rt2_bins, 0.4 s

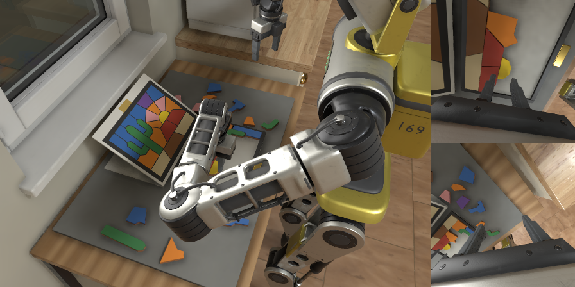R 300 -330 201, 0 0 -100, -50 -87 0, 81. L 336 68 63, 0 0 -100, -100 1 0, 32. Base. Camera 132 637 839, 22 -63 -75, -94 -33 0

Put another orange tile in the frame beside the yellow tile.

0 128 128 128 128 128 128 67 131 189 133 128 127 129 172 128 128 128
